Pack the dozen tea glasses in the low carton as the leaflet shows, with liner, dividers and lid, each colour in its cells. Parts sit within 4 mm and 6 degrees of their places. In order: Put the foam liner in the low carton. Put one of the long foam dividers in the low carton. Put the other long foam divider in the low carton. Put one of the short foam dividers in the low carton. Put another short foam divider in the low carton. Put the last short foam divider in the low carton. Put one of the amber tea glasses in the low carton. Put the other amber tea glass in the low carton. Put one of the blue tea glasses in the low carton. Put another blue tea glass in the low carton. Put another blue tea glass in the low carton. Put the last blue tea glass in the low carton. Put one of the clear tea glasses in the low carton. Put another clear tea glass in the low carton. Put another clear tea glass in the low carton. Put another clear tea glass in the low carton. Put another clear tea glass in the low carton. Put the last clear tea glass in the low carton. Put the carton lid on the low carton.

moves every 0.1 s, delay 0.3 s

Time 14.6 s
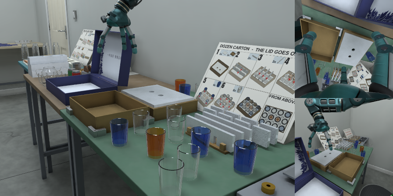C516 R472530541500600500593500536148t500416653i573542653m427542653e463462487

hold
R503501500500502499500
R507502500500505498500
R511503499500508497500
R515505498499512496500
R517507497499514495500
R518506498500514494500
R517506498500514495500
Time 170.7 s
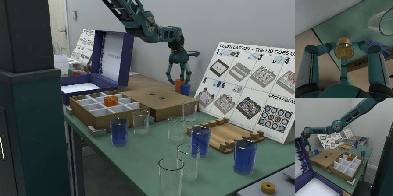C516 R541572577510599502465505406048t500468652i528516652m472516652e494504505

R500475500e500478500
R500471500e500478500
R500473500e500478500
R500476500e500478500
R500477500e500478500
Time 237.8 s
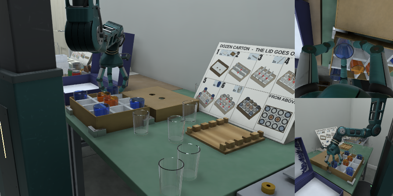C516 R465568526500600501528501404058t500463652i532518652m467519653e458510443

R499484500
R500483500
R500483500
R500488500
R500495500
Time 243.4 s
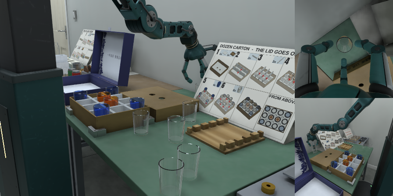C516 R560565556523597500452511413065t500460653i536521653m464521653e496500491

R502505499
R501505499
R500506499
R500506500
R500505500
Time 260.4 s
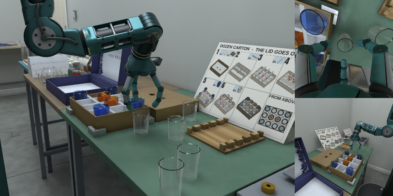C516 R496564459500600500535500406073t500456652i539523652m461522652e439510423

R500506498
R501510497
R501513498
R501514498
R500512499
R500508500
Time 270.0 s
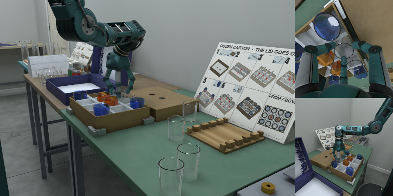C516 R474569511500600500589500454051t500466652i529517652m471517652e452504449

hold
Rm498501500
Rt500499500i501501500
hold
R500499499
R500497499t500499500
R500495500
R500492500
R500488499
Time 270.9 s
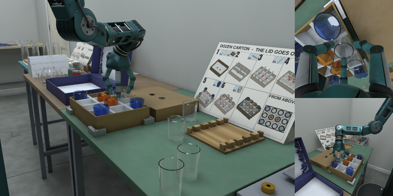C516 R474568511500600500589500454057t500464652i532518652m469518653e452504449

R500485499
R500483500
R501483501
R501486501
hold
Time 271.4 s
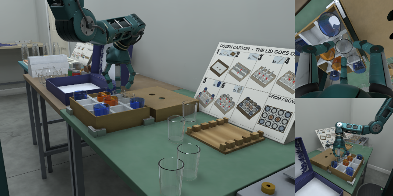C516 R474561511500600500589500454057t500463652i532518652m469518653e452504448

R500498500
hold
hold
R506500493500503500500t500495500i505503500m495503500
R512500484500506500500t500492500i508504500m492504500
R519501474501509501500
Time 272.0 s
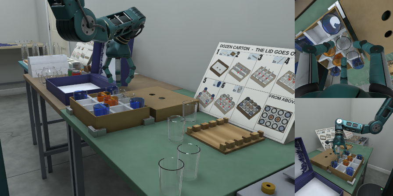C516 R474558511500600500589500454057t500463652i532518652m469518653e452504449

R523501468500511500500
R525500465500512500500
R526500464500513500500
R525500464499513500500
R525501465499513500500
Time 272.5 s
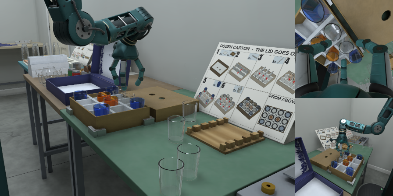C516 R484558497500600501580501439073t500455652i539522652m461522652e452506440

R526500466499512500500
R527500466499512500500
R527500466499513499500
R526500465499513499500
R526499465500512499500
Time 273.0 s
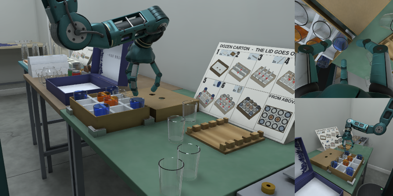C516 R498558478499600501563501422074t500455652i539523652m461522652e452507432

R526499465500512500500
R526500465499513500500
R527501465499513500500
R527500466499512500500
R525501469499512500500
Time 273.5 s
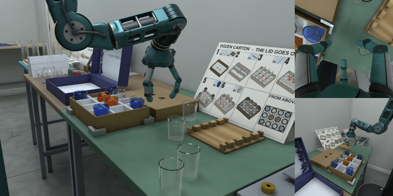C516 R512558459499600501543501410074t500455652i539523652m461522652e456507427

R519506476499509499500
R511511484500506499500
R505513493
R502512498
R500508500499500500500
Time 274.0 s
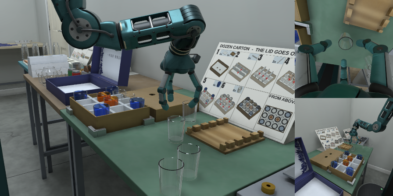C516 R523560444499600501525501403074t500455652i539523652m461522652e462505423

hold
hold
hold
R499503500
R499506501
R498510501
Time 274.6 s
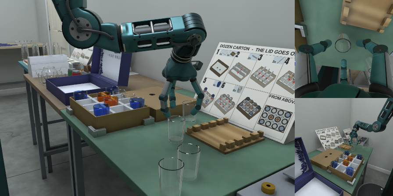C516 R524564444499600500524500403074t500455652i539523652m461522652e462505423

R498513500
R499513500
R499512500
R500509500
R499505500
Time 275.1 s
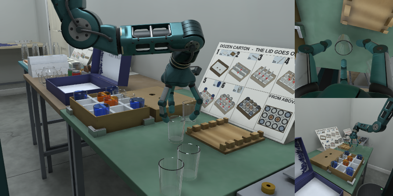C516 R523569444499600500524500403074t500455652i539523652m461522652e462505423

R500502500
hold
hold
hold
Rt500505500i496497500m505497500
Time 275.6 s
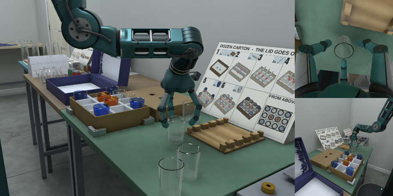C516 R523572444499600500524500403074t500455652i539523652m461522652e462505423

Rt500511500i491495500m510494500
Rt500512500i490494500m510494500
Rt500512500i490494500m510494500
Rt500504500i495497500m504497500
Rt500499500i500500501m501499500
Rt500503499i496498499m505497498
Rt500507498i491495497m509495497
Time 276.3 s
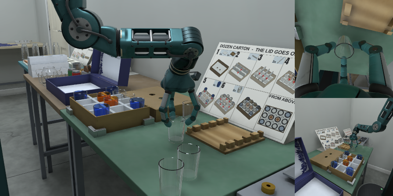C516 R523572444500600500524500403050t500467653i530517653m471517653e462505423

Rt500509497i489493496m511493496
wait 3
R500496500
R499491500
R499485501
R500478501
R500469500
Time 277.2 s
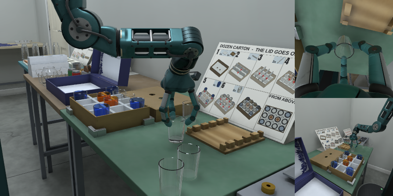C516 R523571444500600500524500403048t500469652i529517652m473516652e462505423

R499462500
R496461502
R492466507500499500500
R484477515500498500500
R477488522500497500500
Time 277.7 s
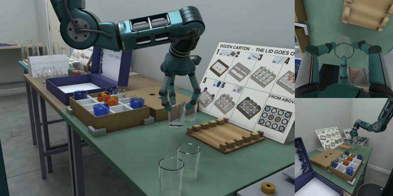C516 R522555444500600500524500403048t500469652i529517652m473516652e461506424

R473495527500496501500
R472499530500496501500
R471500531500496500500
R470500530500496500500
R470500530501496501500
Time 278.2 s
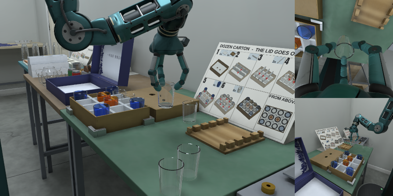C516 R512547455500600500529500404048t500469652i529517652m473516652e454508426

R470499531501497501500
R469499531501497500500
R468499531500496500500
R468499531500496500500
R469498530501496500500
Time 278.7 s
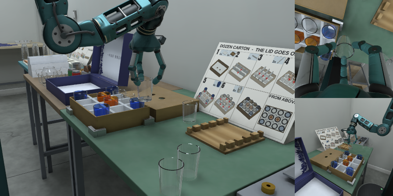C516 R496547472500600500536500407048t500469652i529517652m473516652e445509428

R469499530501496501500
R469500530501496501500
R469500531501496501500
R469500531501496501500
R470499531501496500500
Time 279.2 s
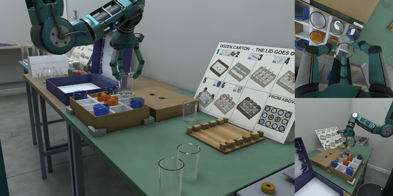C516 R478546488500600499543500410048t500469652i529517652m473516652e441510430

R469498531501496500500
R469499531501496500500
R471500528500497501500
R477500522500497501500i489493496
R484499516
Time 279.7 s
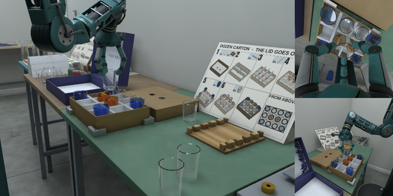C516 R462546505500600500549500413048t500469652i529517652m473516652e441509436

R489501511501499500500
R492503508501499500500
R495507505
R497509504
R499513502
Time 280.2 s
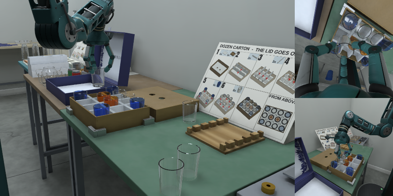C516 R452547515500600500553500415048t500469652i529516652m473516652e440508441

R501516501
R501519499
R500519499
R499517499
R499514500
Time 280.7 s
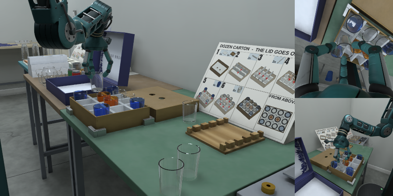C516 R451554517500600500553500415048t500469652i529516652m473516652e440508440

R500510500t500507498i490493496m510495496
R500506500i490493496m510495496
Ri490493496
R500501500i490493496
R500500500i490493496m510495497
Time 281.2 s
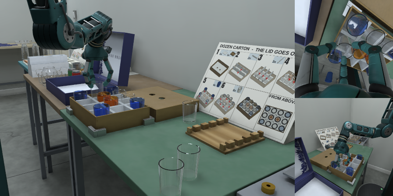C516 R450561517499600500553500415047t500469652i529516652m473516652e439508439

Ri490492496m510495497
Ri490492496m510495497
R500502500i490492496
R499504500500499500500i490492496
R498505500i490492496
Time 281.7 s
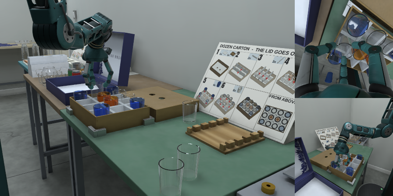C516 R450562517499600500553501415048t500469652i528516652m473516652e439508439

R499504500i490492496
R500504500i490492496
R500505500i490492496
R500505500i490492496
R500505500i490492496
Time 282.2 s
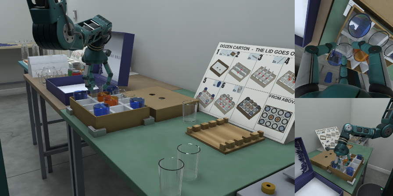C516 R450564517499600500554501416048t500469652i528516652m473516652e439508439

R500505500i490492496
R500505500i490492496
R500505500i490492496
R500505500i490492496
Ri490492496
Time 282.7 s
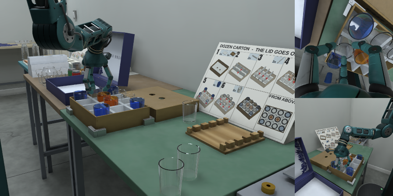C516 R450568517499600500554501416048t500469652i528516652m473516652e439508439

R500500500i490492496
Ri490492496
Ri490492496
Ri490492496m510495497
Ri490492496
Ri490492496
Ri491492496m509495497
Rt500503499i495496498m505498499
Rt500499500i500500501m500500501
Ri501500500m499501500
R500501500t500498500i501501500m499501500
Rt500498500i502501499m498501499
Rt500498500
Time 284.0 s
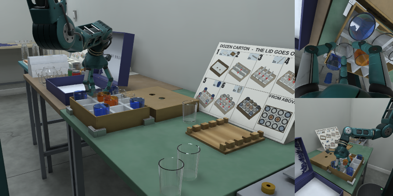C516 R450569517499600500554501416050t500467652i530517652m472516653e439508439

hold
Rt500499500m498501500
R500499500t500499500i500500501
hold
R500498500
R500497500
R500494500
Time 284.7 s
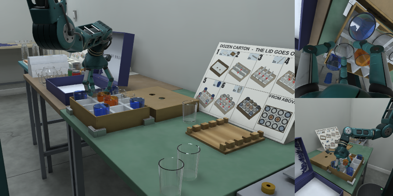C516 R450569517499600500554501416056t500464652i532518652m469518652e439508439

R499490500
R499487500t500499500
R500484500
R500483500
R500484500
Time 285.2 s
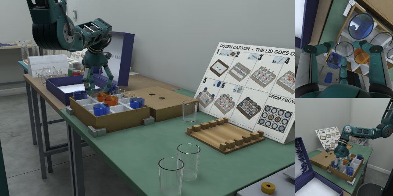C516 R450565517499600500554501416056t500464652i531518653m469518652e439508439

R499489500
hold
R500499500
hold
Rt500499500i501501500m499501500
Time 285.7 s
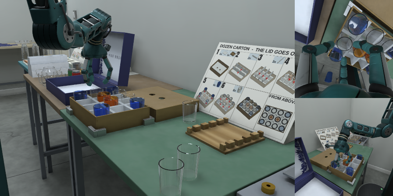C516 R449558517500600501554501416057t500463652i531518653m469518652e439508439

R506500498500501500500t500494500i506503500m494504500
R514500495500503500500t500492500i508504500m492505500
R525499491500505500500
R536499488500507500500
R542499486499508500500
R542499486499508500500
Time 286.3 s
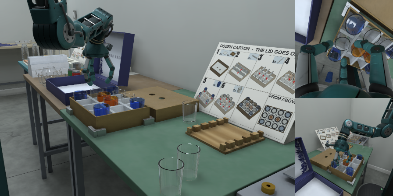C516 R454558515499600500551501414069t500457652i537521653m463521652e440508438

R541500486500508500500
R541500486500508499500
R541500485499508499500
R542499485499508499500
R542499485500508499500
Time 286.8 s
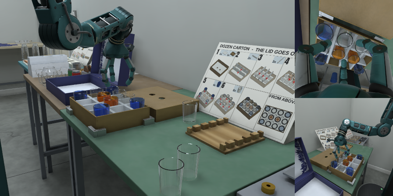C516 R476558508499600501538501408074t500455652i539522652m461523652e446508438

R541500485500508500500
R542500485500508500500
R543501485499508499500
R542500485499508499500
R541499486500508499500
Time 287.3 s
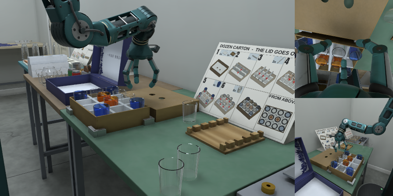C516 R498557500499600500524501403074t500455652i539523652m461523652e455506439

R541499485500508499500
R542500484500508499500
R542500485500508500500
R542500486500508500500
R534504488499506499500
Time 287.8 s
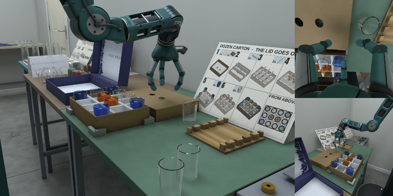C516 R521557491500600500509500400074t500455652i539523652m461523652e467501441

R524510492499504499500
R513513496500503499500
R505513498
R500510499
hold
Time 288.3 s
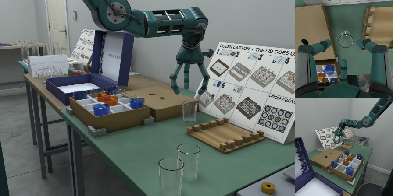C516 R539560485499600500497500400074t500455652i539523652m461523652e479495441

hold
hold
R499503500
R499507499
R499511499
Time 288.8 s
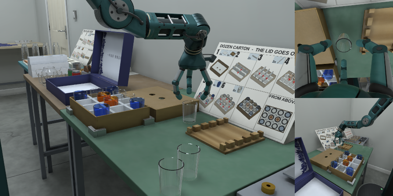C516 R539564485500600500497500400074t500455652i539523652m461523652e479495441

R499513500
R500513500
R500511500
R500508499
R499506499
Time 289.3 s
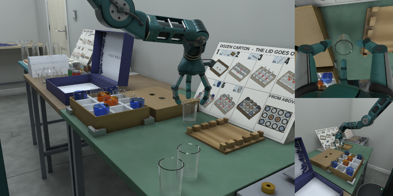C516 R539569485500600500497500400074t500455652i539523652m461523652e480494442

hold
R500501500
hold
hold
Rt500502500i498499500m502499500
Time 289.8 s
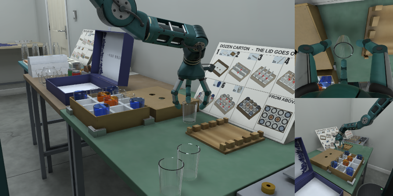C516 R539572484500600500497500400074t500455652i539523652m461523652e481493442

Rt500508500i493496500m507496500
Rt500512500i490494500m510494500
Rt500512500i490494500m510494500
Rt500506500i491495500m509495500
Rt500503499i496497498m504498499
Rt500505498i492496497m506497498
Rt500508497i489494495m509495496
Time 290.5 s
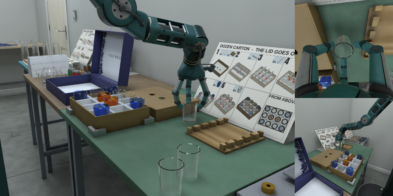C516 R539572484500600500497500400051t500467652i530517653m471517652e481493442

Ri490494497
Rm508495497
hold
hold
R500496500
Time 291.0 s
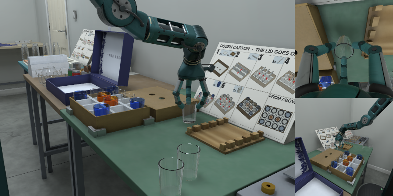C516 R539572484500600500497500400048t500468652i528516652m472516651e481493442

R500491500
R500484500
R500478500
R501468500
R501461501
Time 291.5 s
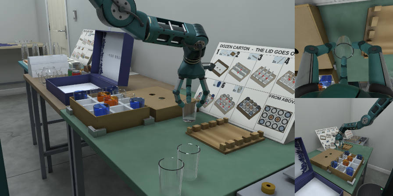C516 R539570484500600500497500400048t500468652i528516652m472516651e479494441

R497461501
R490466500500499501500
R478477499500497501500
R467488498499496500500
R459496498499495500500i491493497m507495498
